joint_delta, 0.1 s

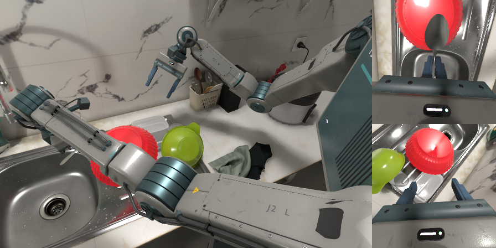R joints 25 28 98 -122 99 -80, 619 -317 1038, 29 50 -82, 95 -1 32, 78. L joints 56 -15 42 10 -100 60, 742 -8 985, -10 -31 -95, -72 68 -14, 6. Torso joints 860. Camera 344 347 1523, 17 -72 -67, -95 -31 9

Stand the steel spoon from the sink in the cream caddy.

R539429464472519571496 L491498522525484593499
